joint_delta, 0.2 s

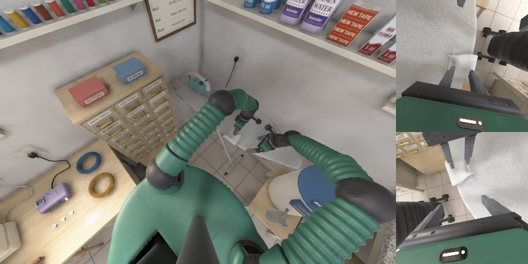R joints 10 61 35 85 -15 36 -67, 557 10 991, 2 37 -93, 100 -5 0, 110. L joints 0 62 8 72 -9 50 -79, 582 148 960, -7 0 -100, -100 -1 7, 40. Torso joints 797. Base. Head 43 62. Camera 83 45 1765, 34 32 -88, 69 -73 0

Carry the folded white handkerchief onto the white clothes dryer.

R500500500499500500500500 L502428497618491412507500 B500500500
